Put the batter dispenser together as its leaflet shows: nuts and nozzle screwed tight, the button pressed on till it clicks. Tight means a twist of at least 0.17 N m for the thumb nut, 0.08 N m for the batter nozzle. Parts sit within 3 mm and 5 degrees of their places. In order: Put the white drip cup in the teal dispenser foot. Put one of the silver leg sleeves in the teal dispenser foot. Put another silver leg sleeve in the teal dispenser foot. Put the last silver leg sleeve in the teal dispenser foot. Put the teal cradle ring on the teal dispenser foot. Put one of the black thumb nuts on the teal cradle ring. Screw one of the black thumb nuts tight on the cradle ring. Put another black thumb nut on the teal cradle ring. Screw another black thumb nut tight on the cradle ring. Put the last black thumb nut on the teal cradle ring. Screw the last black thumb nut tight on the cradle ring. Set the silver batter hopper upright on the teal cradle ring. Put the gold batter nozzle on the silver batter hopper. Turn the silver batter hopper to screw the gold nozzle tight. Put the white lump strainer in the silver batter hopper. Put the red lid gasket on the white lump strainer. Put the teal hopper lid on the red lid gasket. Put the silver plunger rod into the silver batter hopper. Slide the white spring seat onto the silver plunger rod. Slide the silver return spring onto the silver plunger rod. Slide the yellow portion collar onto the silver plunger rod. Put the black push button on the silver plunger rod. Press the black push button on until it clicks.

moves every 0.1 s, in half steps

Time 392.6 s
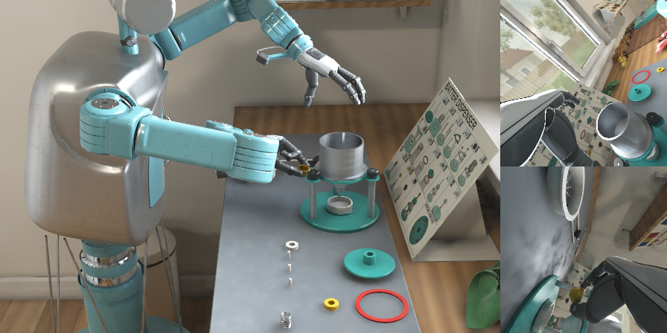C527 R520694625579546459549493587015t515526624i515568625m506545563e491651557 L538652623523597489426525563096t515526615i521381616m504379616e490611715

R524548469485504488500 L522532439511482530500t500496503i500504503
R536538470 L520540440511484530500t500497502i500504503m500505504
R541524474497500499500 L516546453510488524500t500497501
R538510478 L510550472505492513500t500497501
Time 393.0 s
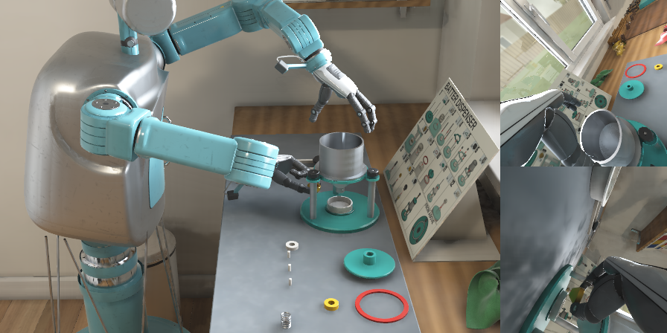C527 R527702619581538455550497586015t514526624i515568625m506545563e490653555 L541660611502600499417502555096t515523617i521386619m504385621e494613694

R535502481 L506550490t500497502i500501501
R532500483 L502546499500498500500t500499500i500502501m500502500e505516497
R531500482e498486483 L500532500t500501500i500501501m500501500e502506499
R531500482e499484485 L500514500t500500499i500501501
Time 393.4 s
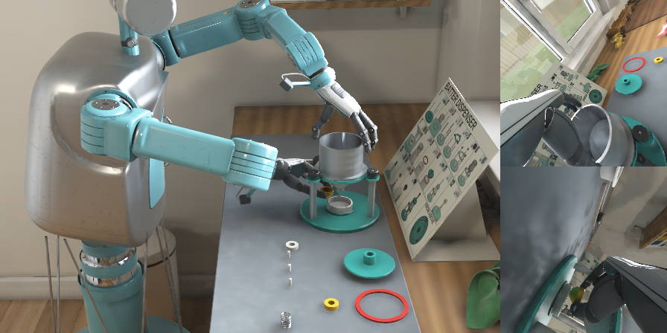C527 R534702615581538455550497587015t514526624i515568625m506545563e489651551 L542669610500600500415500553096t515521618i521387620m504387621e496617692

R533500481 Lt500496501i500503501m500501500
R533500481 Lt500499500i500501500m500499500
R525500487t501510498 L500500500t500500501i500499499
R512500493
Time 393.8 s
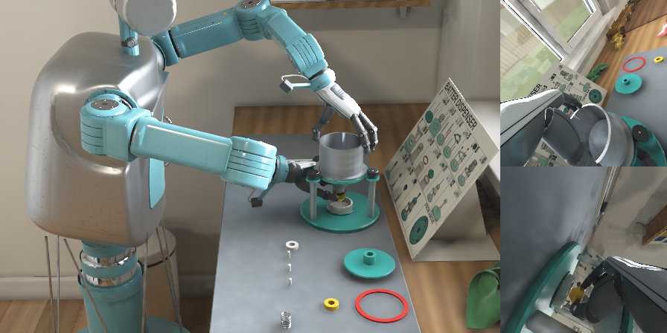C527 R540702611581538455550497587015t514526624i515568625m506545563e489649547 L542670610500600500415500553096t515519618i521388621m504387621e496617692

L500500500
hold
hold
R498494501500498500500
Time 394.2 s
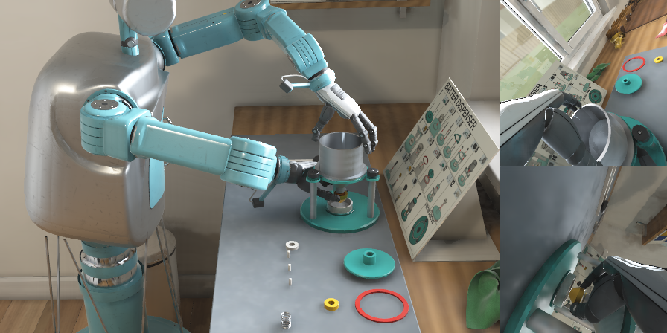C527 R541702611581538455550497587015t515526624i515568625m506545563e489649547 L542670610501600500415500553096t515520619i521387620m504386621e496617692

R496490502498498501500
R498488501
R498490501
R500494500
